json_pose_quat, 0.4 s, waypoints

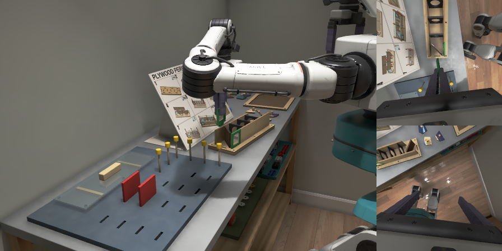R 336 -163 295, 0 0 -100, 0 -100 0, 128. L 404 321 160, 0 0 -100, -86 -51 0, 5. Base. Camera -464 907 483, 83 -45 -34, -48 -88 -2
{"right": {"position": [0.336, -0.163, 0.295], "rotation": [0.000, -1.000, 0.000, -0.001], "gripper": 0.128}, "left": {"position": [0.404, 0.321, 0.160], "rotation": [0.001, -0.869, 0.496, 0.002], "gripper": 0.005}, "base": [0.000, 0.000, 0.000]}

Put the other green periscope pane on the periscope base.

{"right": {"rotation": [0.001, -1.000, 0.000, 0.000]}, "left": {"position": [0.482, 0.195, 0.160], "rotation": [0.001, -0.855, 0.519, -0.002], "gripper": 0.000}}
